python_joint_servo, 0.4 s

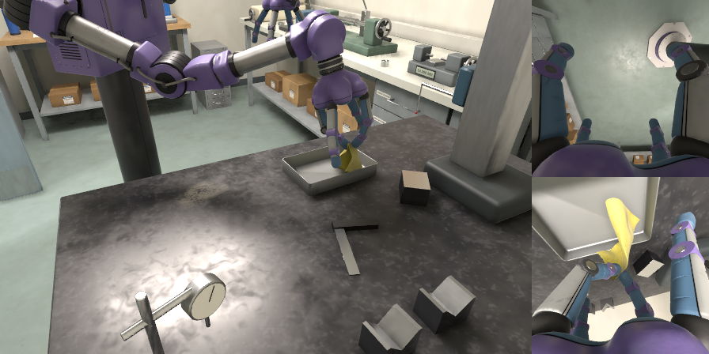R joints 56 -15 54 18 -110 49, 831 -115 121, 36 -9 -93, 93 -8 37, 0, tips 0 -12 176, 123 0 175, 1 8 174, -116 0 177. L joints -8 131 121 -78 74 -85, 444 406 243, 0 0 -100, 0 -100 0, 195, tips 0 110 179, 110 0 179, 0 -110 179, -110 0 179. Camera 955 -931 528, -34 77 -53, 92 39 -2
right.servo_j([0.970, -0.266, 0.946, 0.312, -1.913, 0.849])
right.gripper.move(0.000)
right.move_thumb(0.000, -0.012, 0.176)
right.move_index(0.123, 0.000, 0.175)
right.move_middle(0.001, 0.008, 0.174)
right.move_ring(-0.116, 0.000, 0.177)
left.servo_j([-0.137, 2.286, 2.115, -1.358, 1.297, -1.479])
left.gripper.move(0.195)
left.move_thumb(0.000, 0.110, 0.179)
left.move_index(0.110, 0.000, 0.179)
left.move_middle(0.000, -0.110, 0.179)
left.move_ring(-0.110, 0.000, 0.179)

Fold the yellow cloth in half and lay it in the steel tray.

right.servo_j([0.938, -0.276, 0.980, 0.358, -1.951, 0.865])
right.gripper.move(0.001)
right.move_thumb(0.000, -0.004, 0.172)
right.move_index(0.130, 0.000, 0.170)
right.move_middle(0.000, 0.000, 0.169)
